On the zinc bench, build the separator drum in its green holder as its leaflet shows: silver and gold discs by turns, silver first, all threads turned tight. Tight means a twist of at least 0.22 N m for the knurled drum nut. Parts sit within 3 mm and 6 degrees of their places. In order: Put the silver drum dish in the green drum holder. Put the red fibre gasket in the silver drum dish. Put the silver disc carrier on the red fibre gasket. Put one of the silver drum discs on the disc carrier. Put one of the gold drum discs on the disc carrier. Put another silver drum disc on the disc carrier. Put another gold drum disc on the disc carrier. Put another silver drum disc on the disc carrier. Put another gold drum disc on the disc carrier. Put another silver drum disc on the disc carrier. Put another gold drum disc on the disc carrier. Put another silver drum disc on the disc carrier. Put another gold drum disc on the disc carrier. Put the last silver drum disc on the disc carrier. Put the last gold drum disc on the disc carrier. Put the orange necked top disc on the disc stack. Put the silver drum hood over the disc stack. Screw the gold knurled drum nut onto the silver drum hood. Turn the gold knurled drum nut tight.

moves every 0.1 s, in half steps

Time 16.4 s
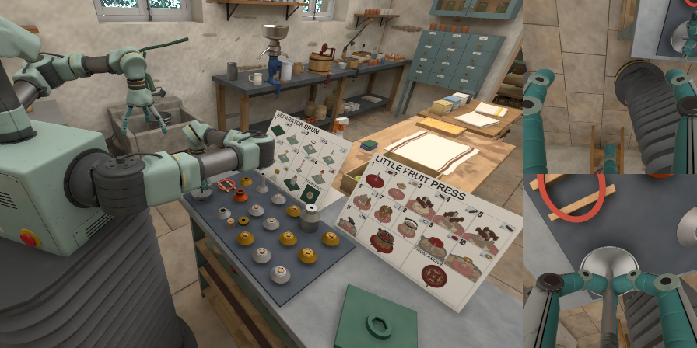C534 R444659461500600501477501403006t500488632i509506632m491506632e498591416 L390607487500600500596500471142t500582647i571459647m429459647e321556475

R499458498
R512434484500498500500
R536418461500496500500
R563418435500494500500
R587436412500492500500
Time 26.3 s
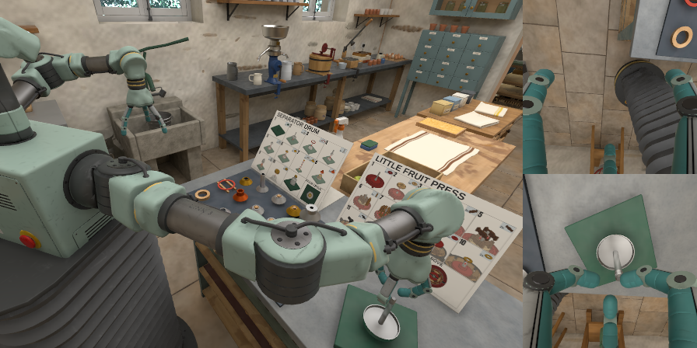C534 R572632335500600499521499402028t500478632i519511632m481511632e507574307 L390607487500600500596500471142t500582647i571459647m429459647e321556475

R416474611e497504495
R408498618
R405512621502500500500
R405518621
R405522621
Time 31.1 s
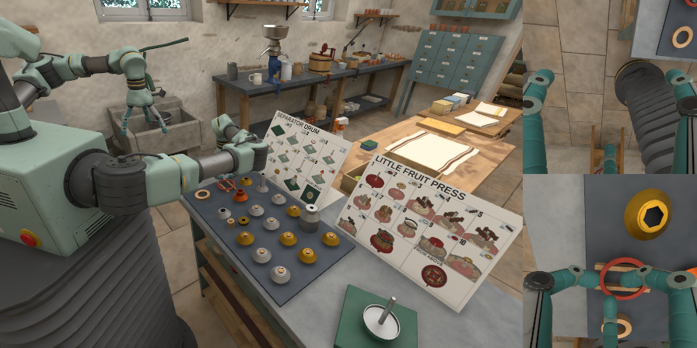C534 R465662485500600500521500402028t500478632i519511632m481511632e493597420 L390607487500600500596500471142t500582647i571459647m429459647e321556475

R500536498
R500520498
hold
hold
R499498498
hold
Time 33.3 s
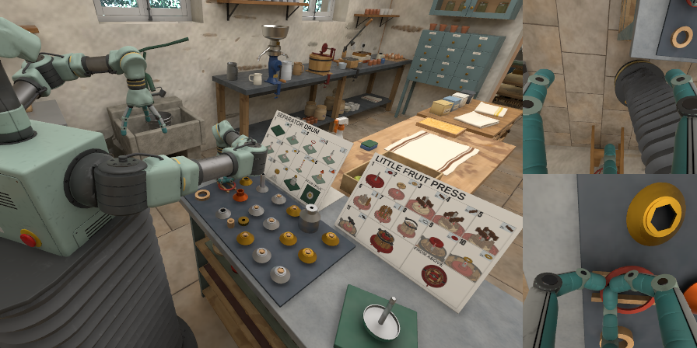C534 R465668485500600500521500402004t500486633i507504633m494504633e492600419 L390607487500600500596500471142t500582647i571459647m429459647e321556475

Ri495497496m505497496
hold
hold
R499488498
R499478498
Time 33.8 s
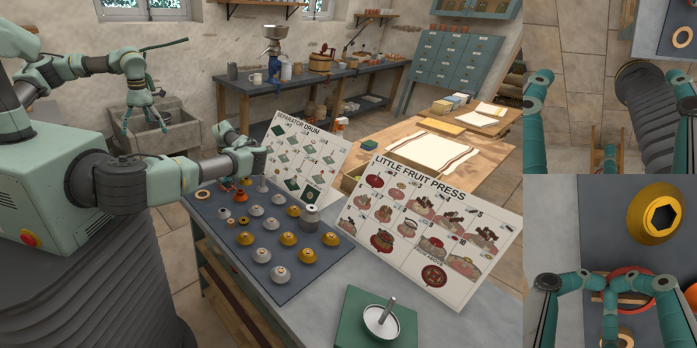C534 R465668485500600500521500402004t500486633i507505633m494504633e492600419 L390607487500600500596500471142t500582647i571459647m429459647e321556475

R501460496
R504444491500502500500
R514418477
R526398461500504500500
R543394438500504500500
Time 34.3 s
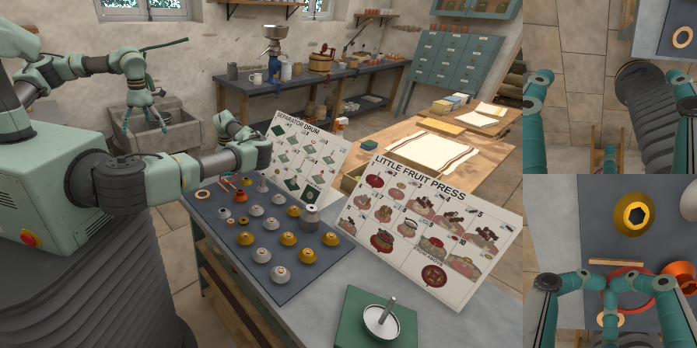C534 R468655481500600501520501402004t500486633i507505633m494504633e496593417 L390607487500600500596500471142t500582647i571459647m429459647e321556475

R559404417500504500500
R574426398500504500500
R582446388500506500500
R586464381498506501500e569488385
R588474379498506501500
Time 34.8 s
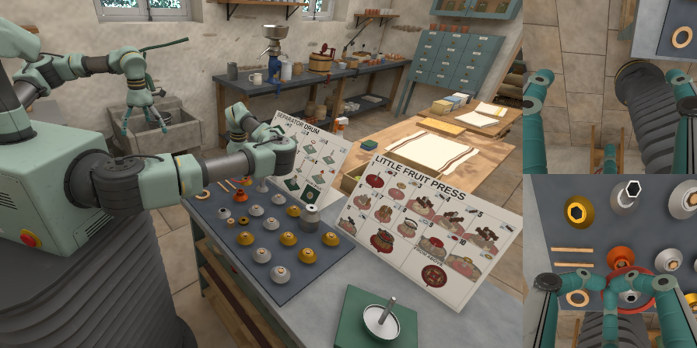C534 R483642462500600501517501401004t500486633i507505633m494504633e510585399 L390607487500600500596500471142t500582647i571459647m429459647e321556475

R588480379498506500500
R588482379498506500500
R588482379498506500500
R589482377498506500500
R589482377500506500500
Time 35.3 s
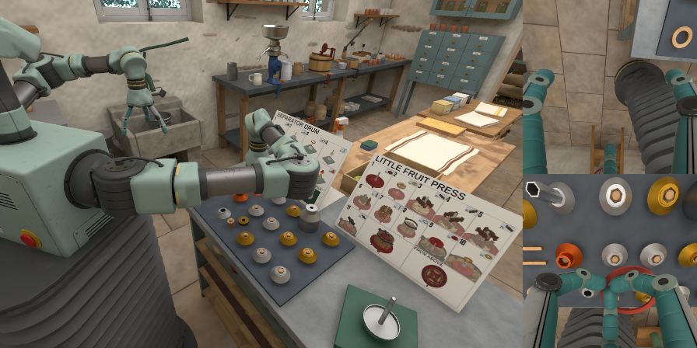C534 R500639438500600500513500401004t500486633i507505633m494504633e519583373 L390607487500600500596500471142t500582647i571459647m429459647e321556475

R589482377500506500500
R589482377500506500500
R588482379498506500500
R588482379498508500500
R588482379
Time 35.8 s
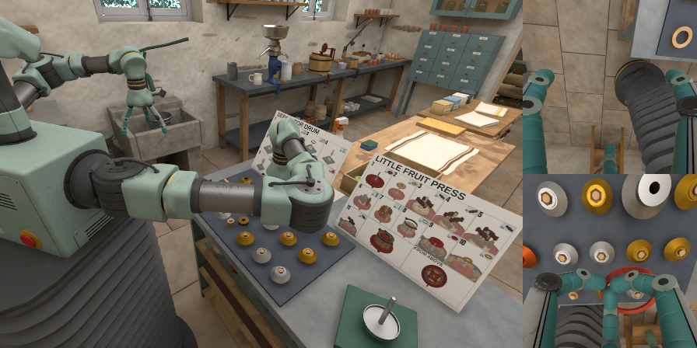C534 R518636415500600500509500400004t500486633i507505633m494504633e521582346 L390607487500600500596500471142t500582647i571459647m429459647e321556475

R588482379500506500500
R589482377500506500500
R589482377500508500500
R589482377
R588482379499506498500
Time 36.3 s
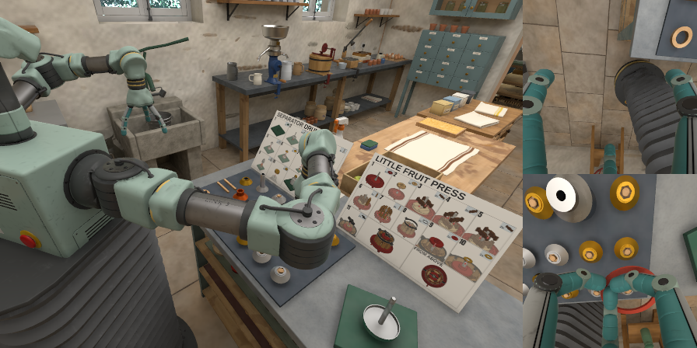C534 R536634391499600501504501400004t500486633i507505633m494504633e516580325 L390607487500600500596500471142t500582647i571459647m429459647e321556475

R588482379499506498500e475498432
R589482377499506498500
R589482377500506500500
R589482377500506500500
R589482377498506500500
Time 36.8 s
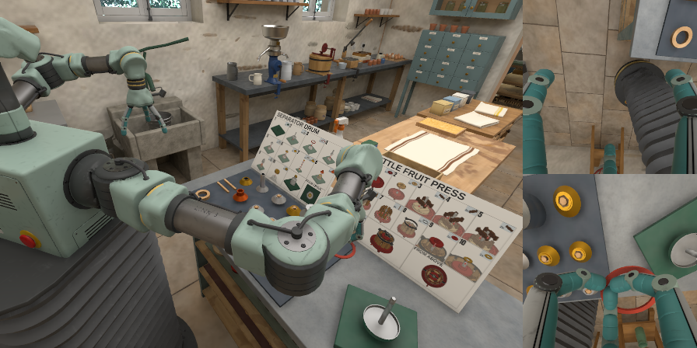C534 R554631368499600501500501400004t500486633i507505633m494504633e511579313 L390607487500600500596500471142t500582647i571459647m429459647e321556475

R588482379e488490481
R588486379499504498500e496490493
R586492381500504498500e500494500
R581500386500504498500e506494510
R565510407e507500514
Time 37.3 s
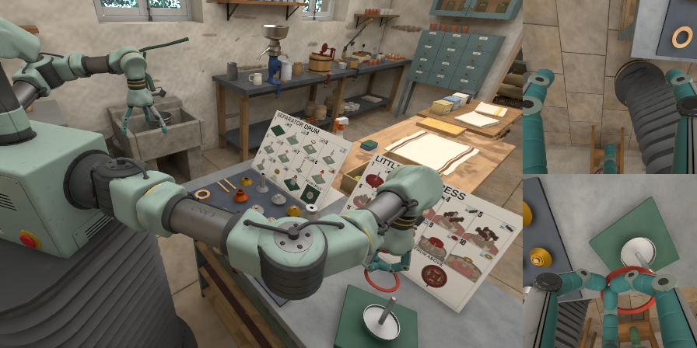C534 R569629347499600501498501400004t500486633i507505633m494504633e509577310 L390607487500600500596500471142t500582647i571459647m429459647e321556475

R547520431499502498500
R526518459
hold
hold
R499498498
hold
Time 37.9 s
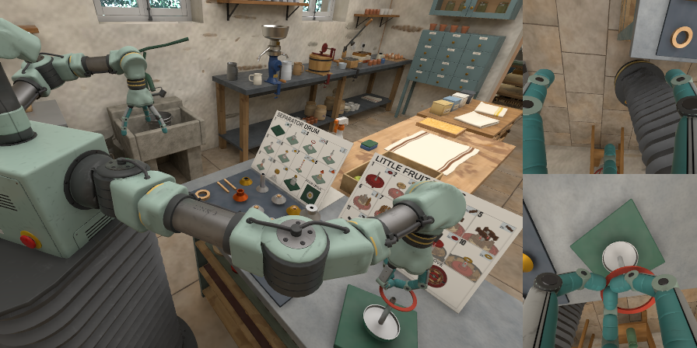C534 R576633338500600500497500400004t500486633i507505633m494504633e510578311 L390607487500600500596500471142t500582647i571459647m429459647e321557475

hold
R496516499
R494540501
R494572501
R494594501
R494604501e506536510 Le506502501
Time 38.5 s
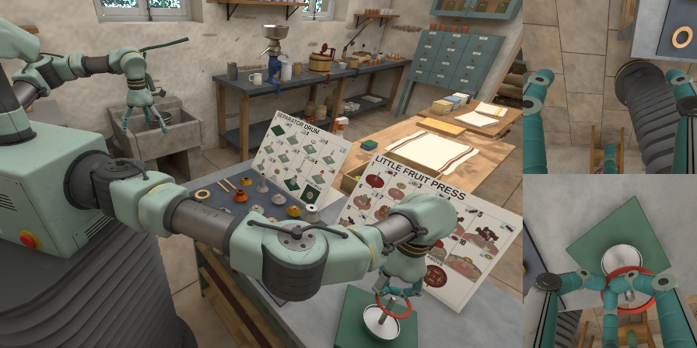C534 R575642338500600500497500400004t500486633i507505633m494504633e510580311 L390607487500600500596500471142t500582647i571459647m429459647e321557475

R496602499
R496582499
R496558499
R496532499
hold
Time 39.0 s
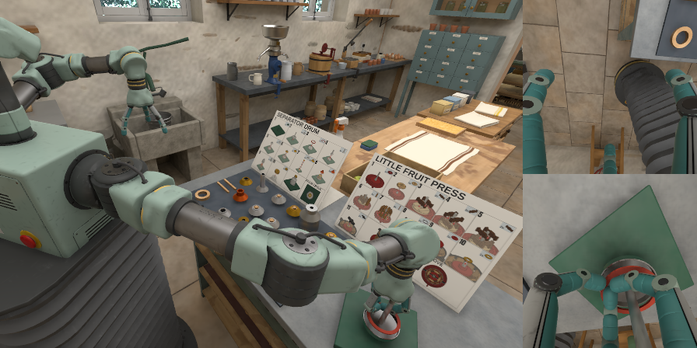C534 R575658338500600500497500400004t500486633i507505633m494504633e510585312 L390607487500600500596500471142t500582647i571459647m429459647e321557475

hold
hold
hold
hold
Rt500501499i499500498m500499498
Rt500495500i507504499m492504499
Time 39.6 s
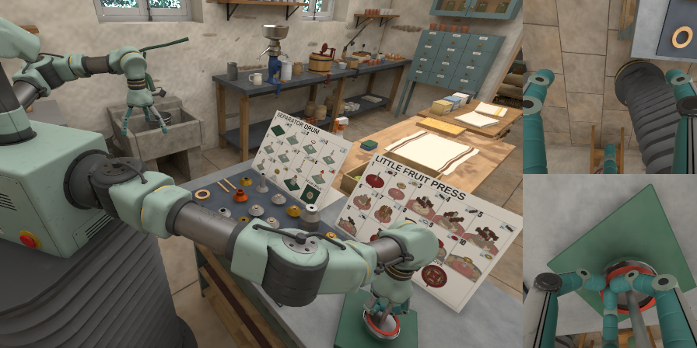C534 R575659338500600500497500400004t500486633i508505632m493505632e510585312 L390607487500600500596500471142t500582647i571459647m429459647e321557475

Rt500490501i513507500m486507500
Rt500490500i513507501
Rm491505501
hold
hold
hold
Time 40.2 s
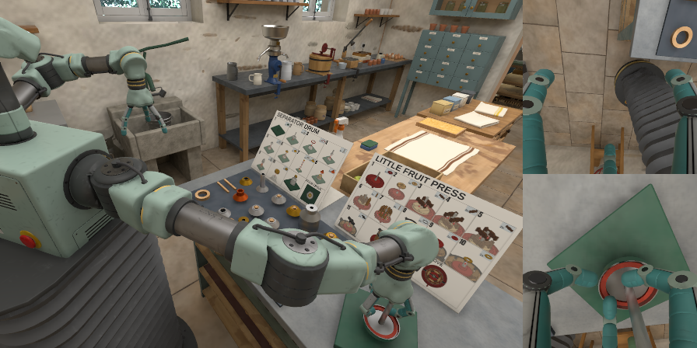C534 R575658338500600500497500400032t500475632i521512633m479512633e510585312 L390607487500600500596500471142t500582647i571459647m429459647e321557475

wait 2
R496494499
R496490499
R496470499
R497446497
R498410500
R496382501e502472500
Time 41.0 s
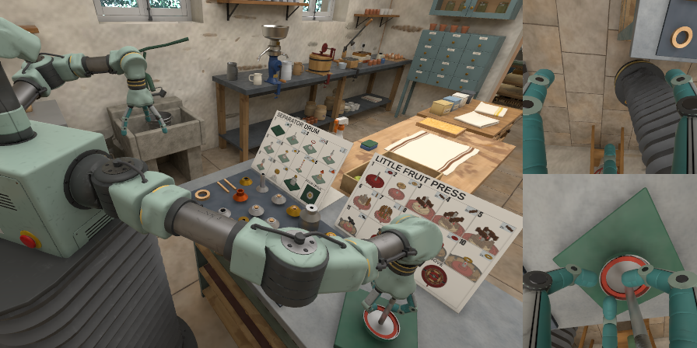C534 R575652338500600500497500400032t500476632i521512633m479512633e510583311 L390607487500600500596500471142t500582647i571459647m429459647e321557475

R488372518e500468502
R477378538e501472504
R458412572500498502500e505482512
R442448603
R433480624500496502500
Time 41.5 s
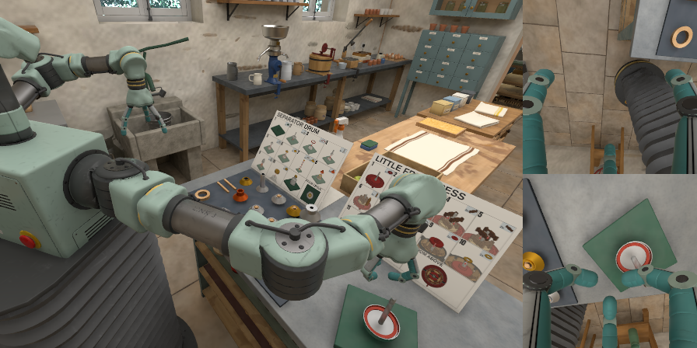C534 R570632347500600500498500400032t500476632i521512633m479512633e510578311 L390607487500600500596500471142t500582647i571459647m429459647e321557475

R429498633500496500500
R426508637500496500500
R424512636502496500500
R422512636502494500500
R425512634502494500500
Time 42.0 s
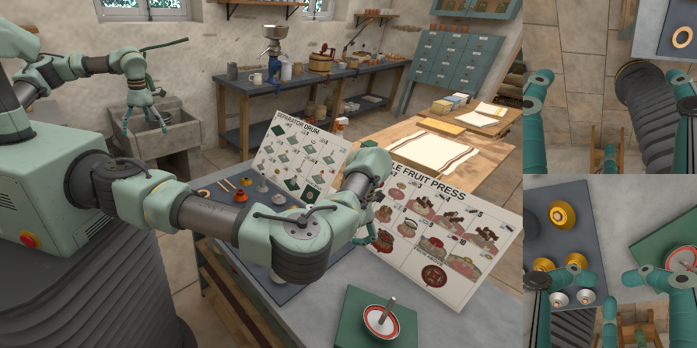C534 R557634374500600500500500400032t500476632i521512633m479512633e513579318 L390607487500600500596500471142t500582647i571459647m429459647e321557475

R425512634502494500500
R425514634500494500500
R424514636500494500500
R424514636500494500500
R424512636502494500500
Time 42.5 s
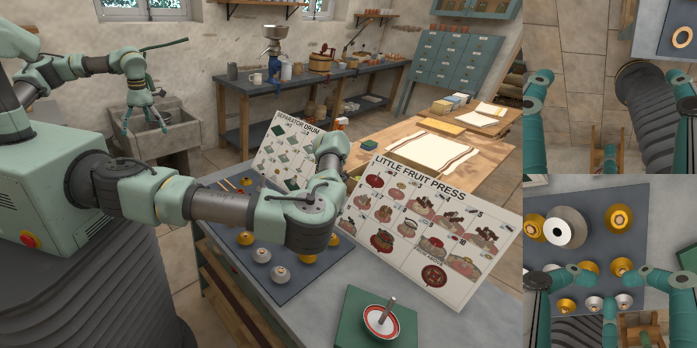C534 R544637401500600500504500400032t500476632i521512633m479512633e519581334 L390607487500600500596500471142t500582647i571459647m429459647e321557475

R424512636502494500500e518510615
R425512634502494500500e512508620
R427512635502494500500e507506627
R427512635500494500500
R426512637500494500500
